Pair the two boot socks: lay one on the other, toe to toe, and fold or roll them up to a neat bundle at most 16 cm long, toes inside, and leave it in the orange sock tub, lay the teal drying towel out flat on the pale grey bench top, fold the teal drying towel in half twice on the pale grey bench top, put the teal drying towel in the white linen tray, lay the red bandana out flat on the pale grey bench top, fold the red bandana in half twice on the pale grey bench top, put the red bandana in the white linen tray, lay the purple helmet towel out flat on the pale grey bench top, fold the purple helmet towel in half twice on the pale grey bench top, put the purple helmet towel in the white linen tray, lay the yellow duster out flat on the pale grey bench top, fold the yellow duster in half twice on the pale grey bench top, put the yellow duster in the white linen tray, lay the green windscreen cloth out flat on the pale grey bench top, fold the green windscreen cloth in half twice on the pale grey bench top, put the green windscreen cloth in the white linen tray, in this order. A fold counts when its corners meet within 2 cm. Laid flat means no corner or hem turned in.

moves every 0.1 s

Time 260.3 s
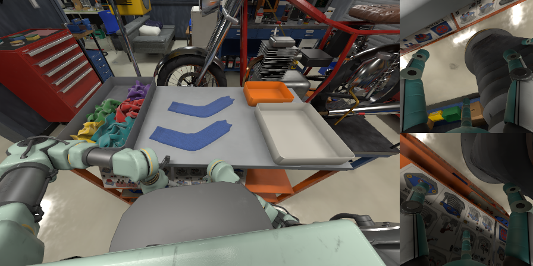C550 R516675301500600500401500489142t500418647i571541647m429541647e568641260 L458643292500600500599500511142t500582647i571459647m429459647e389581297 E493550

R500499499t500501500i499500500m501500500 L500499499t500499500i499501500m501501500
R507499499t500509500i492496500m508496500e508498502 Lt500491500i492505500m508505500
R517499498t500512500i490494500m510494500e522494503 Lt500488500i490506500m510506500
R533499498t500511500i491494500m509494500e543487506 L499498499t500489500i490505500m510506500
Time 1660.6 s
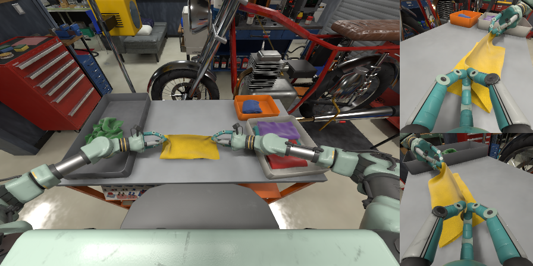C552 R516635346415536539553553566000t500491648i503505647m496506646e619588285 L452636345583536542555448435000t500508648i503497646m494497648e367593264 E500552

R499512522484513494500 L496512521483488505500
R500511519486511494500 L497510517486489504500
R501509513489508495500 L497507513489491503500
R501505507 L499503507493495502500
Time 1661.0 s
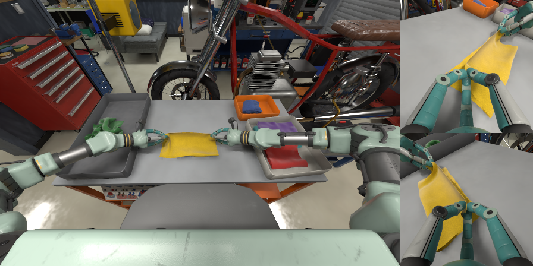C552 R516639353423547542563560549000t500491648i503505647m496506646e614574298 L451640351576547545565441452000t500508648i503497646m494497648e367586272 E500552

L499501503
hold
R501499499
hold
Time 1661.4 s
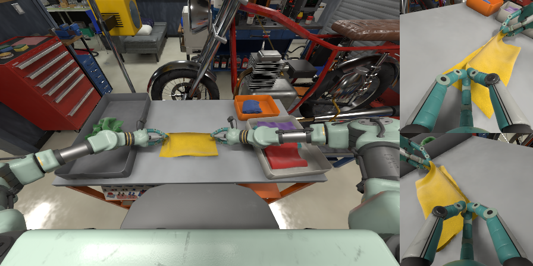C552 R516640354424549542565560547000t500491648i503505647m495506646e612572300 L451641352575549545566440455000t500508648i503497647m494497648e367585274 E500552

hold
R500495496502499501500 L500496496503501500500
R500492492505497502500 L500492493506504499500
R499487487510494504500 L500488489510507497500
R500485484513492504500 L499484486513510496500
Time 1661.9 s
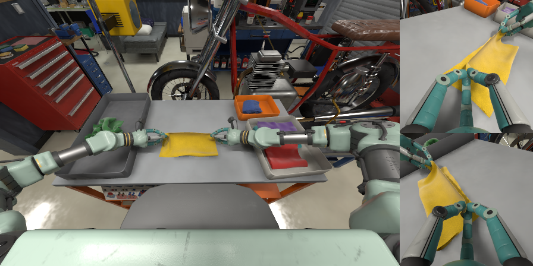C552 R516639353423547542563559550000t500491648i503505647m496506646e614574297 L451640351576547545565442452000t500508648i503497647m494497648e367587271 E500552

R500483481515490505500 L499483484515511495500
R501483480516490505500 L499482483516512495500
R502484479516490505500 L499484483516513496500
R502485479515490504500 L500484482515513496500
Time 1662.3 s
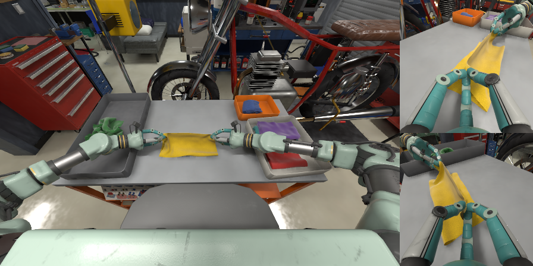C552 R516633346415535540553552567000t500491648i503505647m495506646e619586286 L451634346584535541554449433000t500508648i503497647m494496648e366593264 E500552

R502485477515489503500 L500485481515514497500
R502485476515489502500 L500485480515514497500
R501485475515489502500 L499486479515514497500e505514489
R500486475515489502500 L499487480515514498500e507517490
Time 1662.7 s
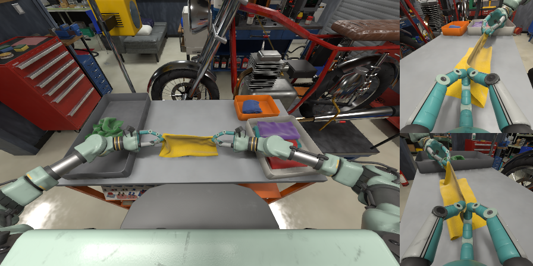C552 R516629339410527534543541581000t500491648i503505647m495506646e621596275 L451629340591526532541460418000t500508648i504497647m495496648e367596259 E500552

R500488476515489502500 L500489480514514498500e509519491
R501491476515489502500 L501491479514514498500e509517494
R501494476515489501500 L501494479515514499500
R501496476515489500500 L502497480515514500500
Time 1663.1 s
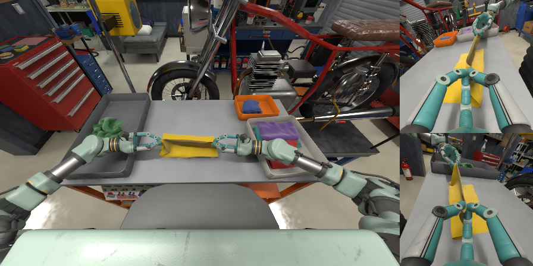C552 R516626331406520527532527591000t500491648i503505647m495506646e621601268 L451626334596520521526473407000t500508648i504497647m495496648e369602256 E500552

R500498476515490499500 L501498480516513501500
R500499476515490498500 L501499480515513501500
R499500476515490497500 L500500480516513501500
R499500476515490497500 L501501481515513502500
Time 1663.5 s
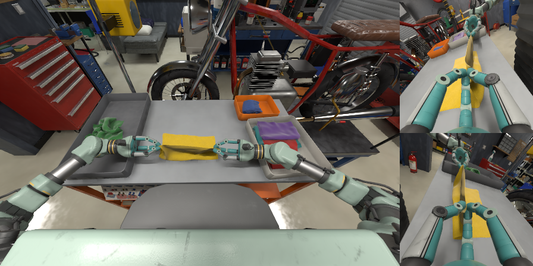C552 R516626324404518520522510597000t500491648i503505647m495506646e622604263 L451626327598518510512490401000t500508648i505497647m495496648e370603255 E500552

R500500480513492497500 L501501484513511502500
R500501485510494498500 L501501487510508502500
R501500491506496499500 L501500491506505501500
hold
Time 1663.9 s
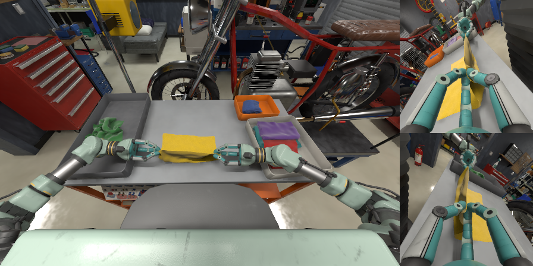C552 R516626318403519514514497599000t500491648i503505647m495506646e622604261 L451627323598519503502503400000t500508648i505497648m495496648e370604255 E500552

hold
hold
hold
hold
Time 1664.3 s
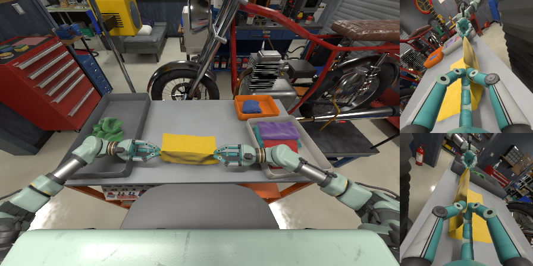C552 R516626318403519514513496599000t500491648i503505647m495506646e622604261 L451627322598519502501504400000t500508648i505497648m495495648e370604255 E500552

hold
hold
hold
hold
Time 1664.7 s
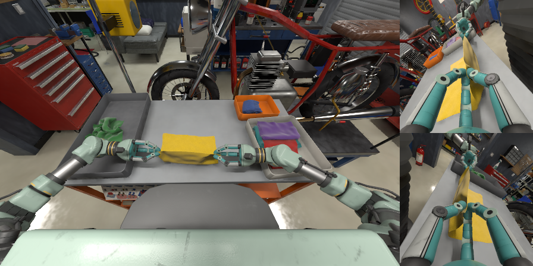C552 R516626318403519514513497599000t500491648i503505647m495506646e622604261 L451627322598519502501504400000t500508648i505497648m495495648e370604255 E500552

hold
hold
hold
hold
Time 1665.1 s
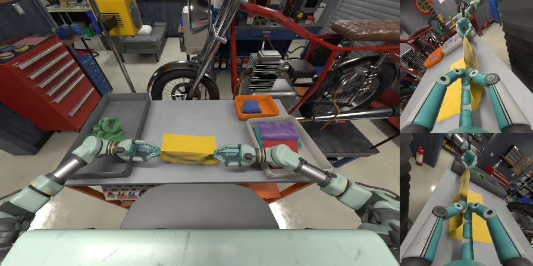C552 R516626318403519514513497599000t500491648i503505647m495506646e622604261 L451627322598519502501504400000t500508648i505497648m495496648e370604255 E500552

hold
hold
hold
hold
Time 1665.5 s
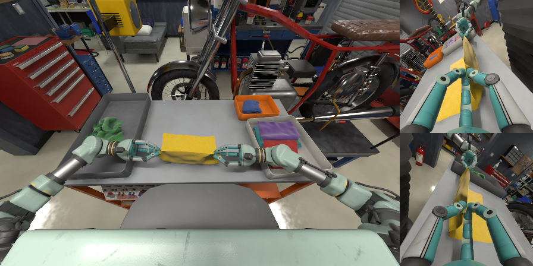C552 R516626318403519514513497599000t500491648i503505647m495506646e622604261 L451627322598519502501504400000t500508648i505497648m495495648e370604255 E500552

hold
hold
hold
hold
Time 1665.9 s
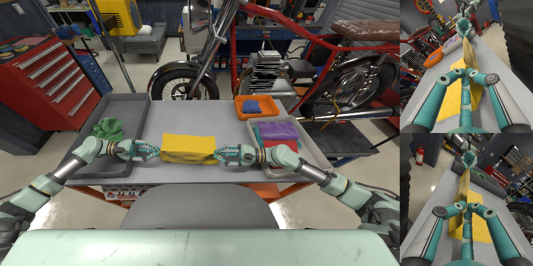C552 R516626318403519514513497599000t500491648i503505647m495506646e622604261 L451627322598519502501504400000t500508648i505497648m495495648e370604255 E500552

hold
hold
hold
hold
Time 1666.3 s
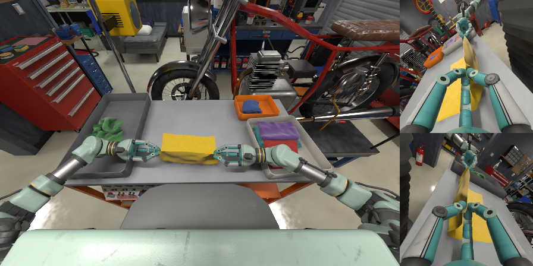C552 R516626318403519514513497599000t500491648i503505647m495506646e622604261 L451627322598519502501504400000t500508648i505496648m495495648e370604255 E500552

hold
hold
R500499502498502500500 L500499503498498500500
R500499506494504501500 L499498507495496499500
R500499511490507502500 L499498512490494499500
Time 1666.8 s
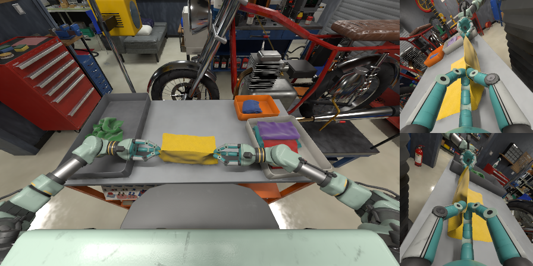C552 R516626319403519515516500599000t500491648i503505647m495506646e622604261 L451627324598519504504501400000t500508648i505496648m495495648e370604255 E500552

R499499515487509502500 L499498516487492499500
R499499517485510503500 L499499519484491499500
R499499518484511503500 L499500520484490499500
R500499519484511503500 L499499520484489499500e503501508
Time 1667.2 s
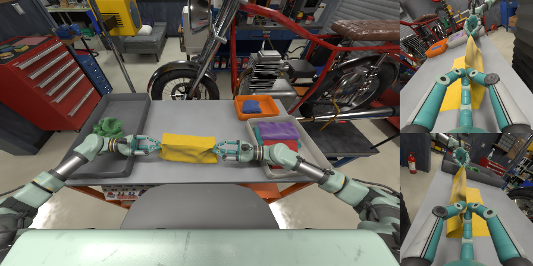C552 R516626325404519523526517595000t500491648i503505647m496506646e622604263 L451627330598519510513484402000t500507648i505496648m495495648e371603258 E500552

R500499519484512502500 L499499520484489500500e505503506
R500500519485512501500 L500499519484489501500e504502506
R499501519485512500500 L500500519485488502500
R499503519485512499500 L500503519485487502500
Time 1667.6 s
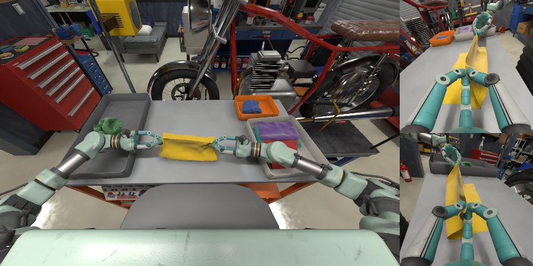C552 R515627332408523532538534586000t500491648i503505647m496506646e622600268 L451627337596522519526467409000t500508648i505496648m495495648e372604260 E500552

R499506520485513499500 L499506519486487503500
R499508520485513499500 L499508520486487503500
R498510520486513499500 L499509520486487504500
R498510520486513498500 L499510520485487504500
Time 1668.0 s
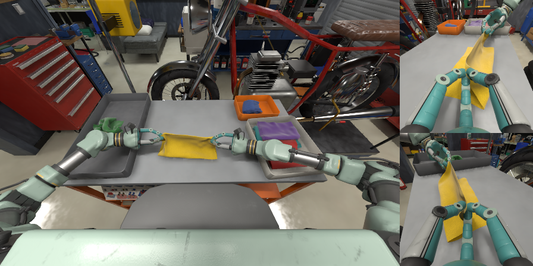C552 R514630339413529540549547573000t500491648i503505647m496506646e622592278 L450631344591530528539454420000t500508648i505496648m495495648e371602262 E500552

R499510520485513498500 L499510520485487504500
R500511520485512496500 L499511520486488505500
R500514520485512495500 L499512519486488506500
R500515519485512495500 L499512519486489507500
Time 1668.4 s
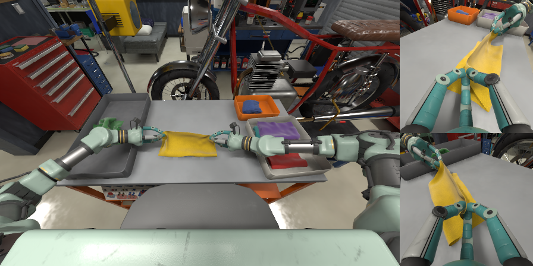C552 R514634345419538545559555559000t500491648i503505647m496506646e618577293 L450634350586538534550446433000t500508648i505496648m495495648e371599266 E500552

R500516519485512495500 L499513518486489507500
R500513516487510495500 L499511516488491506500
R500509512490507496500 L500509512491493505500
R500504506494504497500 L500505506495496503500
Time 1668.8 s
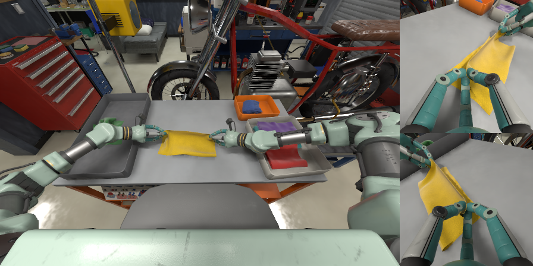C552 R514639351427549548568560543000t500491648i503505647m496506646e611569302 L449639356579549536561441447000t500508648i505496648m495495648e372596272 E500552

hold
R500499499
L500498499
hold
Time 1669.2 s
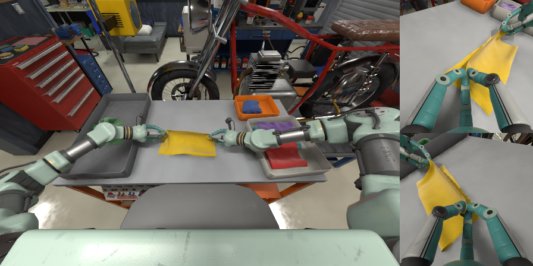C552 R514639352428551548569560540000t500491648i503505647m496506646e609567304 L449640356578551537562441449000t500508648i505496648m495495648e372595273 E500552

hold
R500502501497501500500 L500502501497499501500
R500504503495502499500 L499504503494498502500
R500506505492502499500 L499507506492498502500
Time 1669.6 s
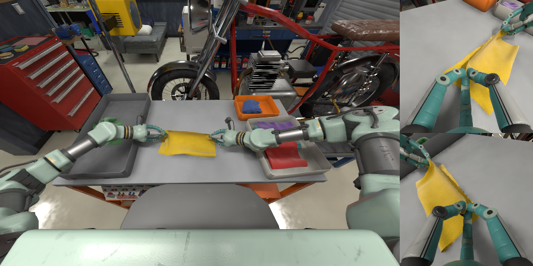C552 R514641352429553547570561538000t500491648i503505647m496506646e608567305 L449641357577553536564440452000t500508648i505496648m495495648e372595274 E500552

R500506506492503498500 L499507507492498503500
R500507506491503498500 L500508507492498503500i480512485
R500507505492503498500 L500506506492498503500
R501505504494502499500 L500504504
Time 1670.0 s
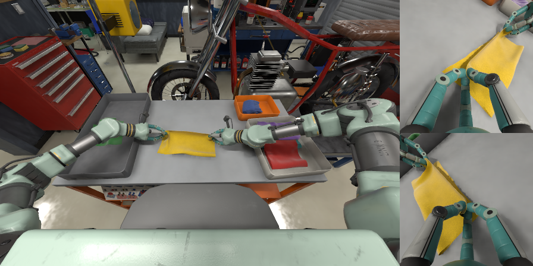C552 R514643355431558543572563530000t500491648i503505647m496506646e605564308 L449644359575558532566437459000t500508648i506496648m495495648e374594278 E500552

hold
hold
hold
hold
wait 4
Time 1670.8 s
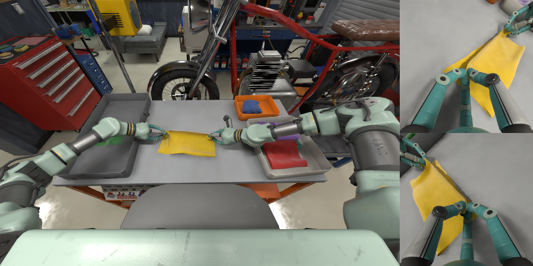C552 R514644355432559543572563528000t500491648i503505647m496506646e604563309 L449644360574559531567437460000t500508648i506496648m495495648e375594279 E500552

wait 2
Lt500501498i502499499m497501499
Lt500505499i504498500m495500500
Li504498500
Lt500505499m495499500
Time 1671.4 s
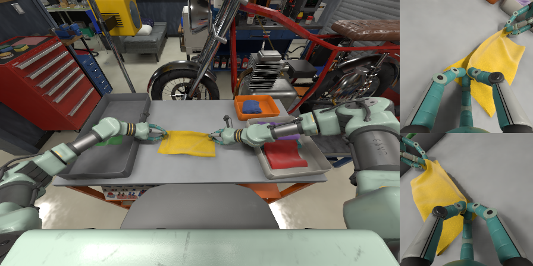C552 R514644355432559543572563528000t500491648i503505647m496506646e604563309 L449644360574559532567437460006t500512647i509494648m491495648e375594279 E500552

Lt500505499i502499499
Lt500505499i501500499m499499499
Lt500505499
Lt500506500
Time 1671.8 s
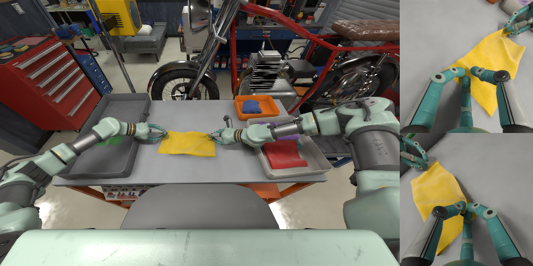C552 R514644355432559543572563528000t500491648i503505647m496506646e604563309 L449644360574559532567437460012t500518646i510494647m490494647e375594279 E500552

Lt500507500
Lt500508501
Lt500509501
Lt500509501
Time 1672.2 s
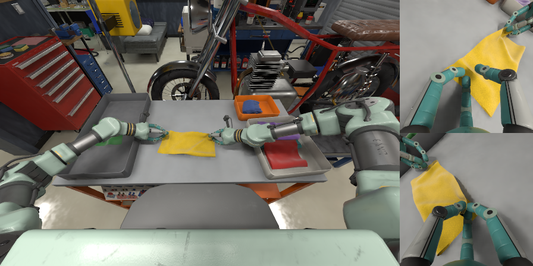C552 R514644355432559543572563528000t500491648i503505647m496506646e604563309 L449644360574559532567437460019t500528647i510494647m490494647e375594279 E500552

Lt500509500
Lt500509500
Rt500496499i505500500m495500500 Lt500509500
Rt500495499 Lt500510500
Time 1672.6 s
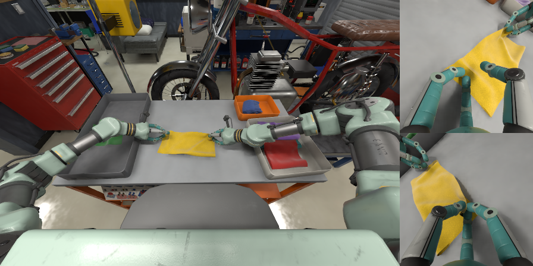C552 R514644355432559543572563528001t500489648i505505647m494506646e604563309 L449644360574559532567437460026t500539647i510494647m490494647e375594279 E500552

Ri505500500m495500500
Rt500495499i504501500
Rt500495499i503501500
Rt500495499
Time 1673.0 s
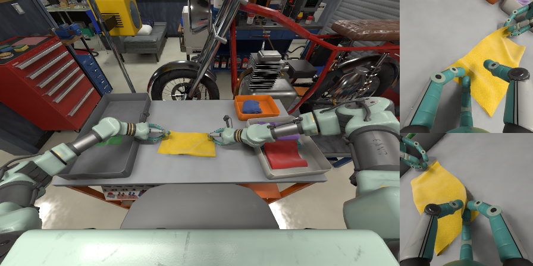C552 R514644355432559543572563528010t500483646i509505647m490506646e604563309 L449644360574559532567437460030t500545647i510494647m490494647e375594279 E500552

Rt500495499
Rt500493500
Rt500492500
Rt500491501
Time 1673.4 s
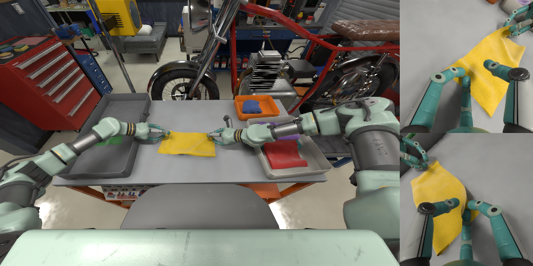C552 R514644355432559543572563528016t500475646i510506647m490506646e604563309 L449644360574559532567437460030t500545647i510494647m490494647e375594279 E500552

Rt500491501
Rt500490501
Rt500490500
Rt500490500
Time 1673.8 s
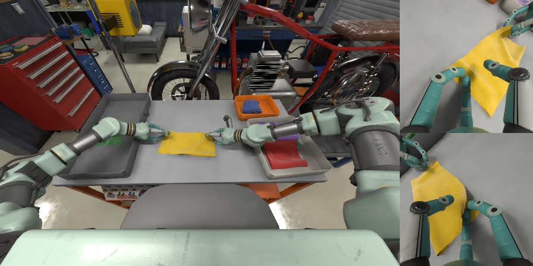C552 R514644355432559543572563528024t500463647i510506647m490506646e604563309 L449644360574559532567437460030t500545647i510494647m490494647e375594279 E500552

Rt500490500
R502498499501501500500 L499499500
R504499499501502500500 L497500502501499500500
R508499499502504499500 L494500505502499501500
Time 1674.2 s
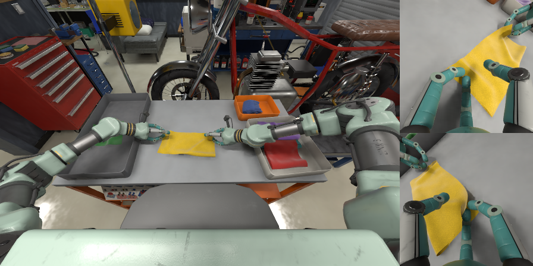C552 R515644355432559544573563528029t500455647i510506647m490506646e604563308 L448645360574559532567437460030t500545647i510494647m490494647e375594279 E500552

R511500498503506499500 L490500506503498501500
R514498498504507498500 L487499506504498501500
R516497497505506498500 L485498505505497501500
R516494498505504498500 L485495504505497501500
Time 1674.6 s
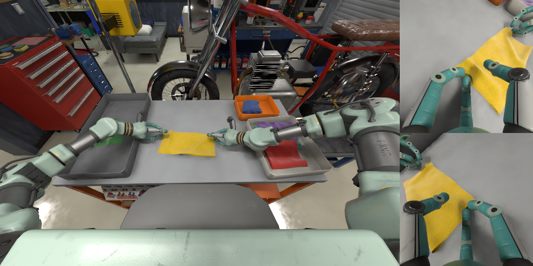C552 R518644355436558550575561525029t500455647i510506647m490506646e606563307 L444645363573558536568439459030t500545647i510494647m490494647e374594278 E500552

R516492498504503498500 L485492502505497501500
R514491499504502498500 L486490502504497501500
R510492500503502499500 L489492500503498501500
R506494500 L493495500502499500500
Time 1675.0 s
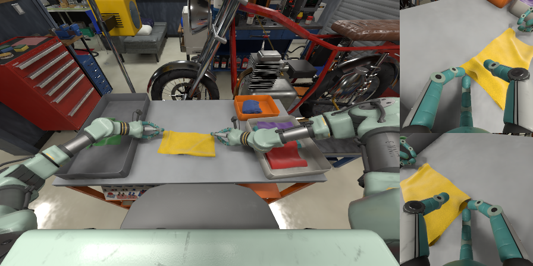C552 R523642355439557555577558526029t500455647i510506647m490506646e609561305 L439642364571558541571443459030t500545647i510494647m490494647e372593276 E500552

L497497499
hold
hold
R501498500499497498500t500502500i505503501m495503501 L501496498501502501500t500498500i505497500m495497500
R502497502498493497500t500510500i513507500m487507500 L501493498501505503500t500490500i510494500m490495500
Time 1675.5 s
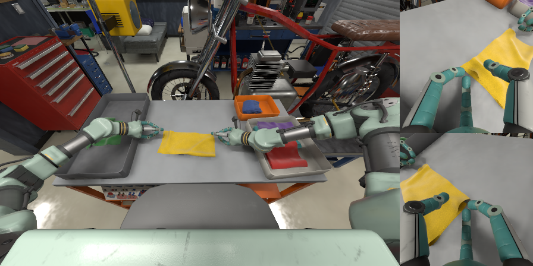C552 R524641355439557555577558526030t500455647i511506647m490506646e609561305 L439642364571557541571443458031t500545647i511494647m489493646e372593275 E500552

R502496505496487495500t500512500i512507500 L501490498502508505500t500488500i509495500
R503496507494483494500t500513500m491505500 L503488498502511507500t500488500
R503497507493480493500t500503500i503502500m497502500 L505487497502512508500t500487500
R503496507493479492500t500501499i496498498m504498498 L507486495502513508500t500499499i499501499m501501499
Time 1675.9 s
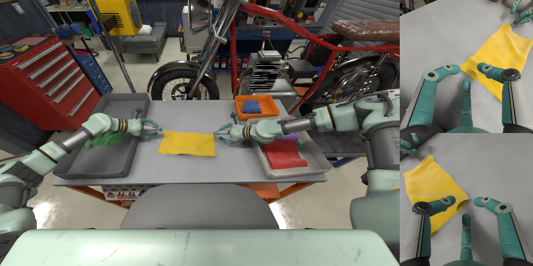C552 R524641357435564541576555535039t500468647i522513647m478513646e608556306 L440639363571561535570448450034t500530647i519489647m481489647e372590278 E500552

R502496507493479492500t500504500i501501500m499501500e489495509 L508487494502513508500t500496498i493504497m508504497e503493510
R501496507493479492500t500506498i496498498m504498498e489502508 L510488493502513508500t500497500i499500500m501500500e504490514
R502497506493479491500t500511497i491495496m509495496e488509508 L511489492502513508500t500492499i495503498m505503498
R502498505493479491500t500514495i484491492m516491492e486513509 L512490492502513508500t500489497i491505495m509505495
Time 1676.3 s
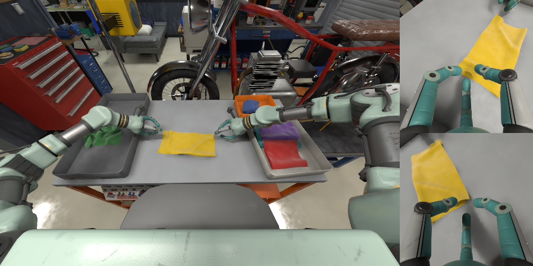C552 R525640359433572520570552549029t500474645i518511645m482511644e605554309 L442636361569567527566456439025t500525646i516491645m484491645e373587282 E500552

R502498504493479491500t500511496i488493493m512493494e483515510 L513491492502513508500t500499500i504498501m496498501
R500498504493479492500t500495503i510506504m490506504e479516512 L515493492502513509500t500501502
R499498503493479492500e474516514 L516494491502513509500
R499498502493480492500m486508506e472516514 L517495490503513509500
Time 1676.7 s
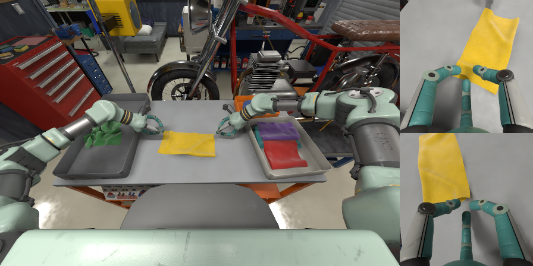C552 R525640360438579499562550561026t500476645i517510644m483510644e599559312 L446634359566573518560464429027t500523647i518489646m482490646e374585286 E500552

R499498500494483494500e474514513 L521495489505513509500
R499498499496487495500e479511510 L526496487507512510500
R499501498e486510506 L534498485509510510500
R499501498e491510504 L540498483510509510500
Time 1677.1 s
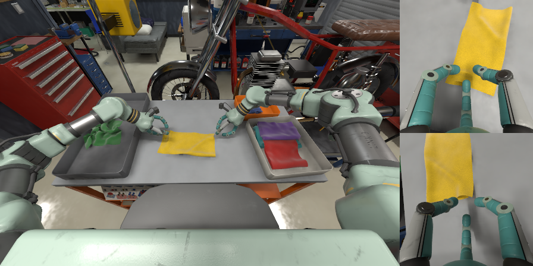C552 R525640360445582485555549567037t500473647i522513646m477513646e593562315 L454633355560579515553475419029t500523647i520489646m481489646e377583289 E500552

R498502498e494511502 L544498483510507509500
R497503498e495512501 L546499483510507508500
R496504498e495512501 L545501484509506508500
R496503498500500500500e495511501 L545502485509506508500
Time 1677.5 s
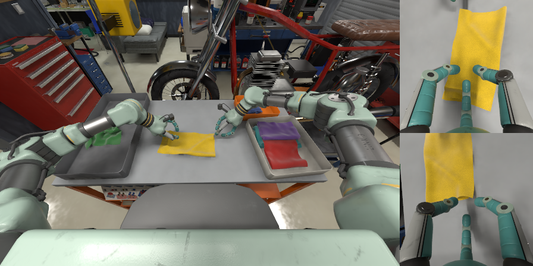C552 R524641360445582484554549568037t500473647i522513646m477513646e592565315 L468634350554582519548489413029t500523647i520489646m480489646e382585294 E500552

R496503498e495511500 L544502485509506507500
R496503498e495511500 L544502485509506507500
R496502498 L545502485509506507500
R496503497 L546504486508505507500
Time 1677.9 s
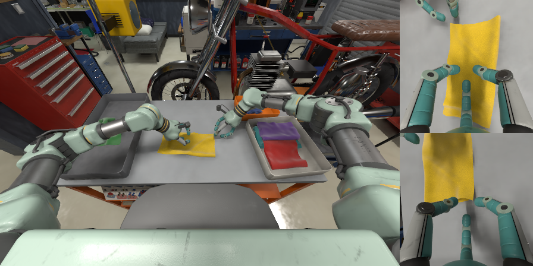C552 R522643360445582484554550568037t500473647i523513646m477513646e592568315 L482635346548584524542502409029t500523647i520489646m480489646e391588300 E500552

R496502498 L545505488507505506500
R495502498 L544506489505504505500
R495501498 L544508489504504505500
R494501498 L544509489504504504500
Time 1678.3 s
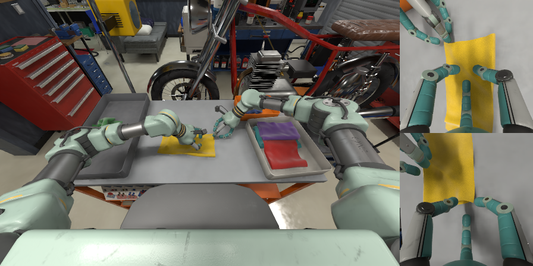C552 R521644360445582484554550568037t500473647i523513646m477513646e590569315 L496637343544586527537510408029t500523647i520489646m480489646e403592307 E500552

R493501498 L545511489504504504500
R493502498 L544511489504504504500
R493501498 L537510490504503504500
R495501498 L528508492503502503500
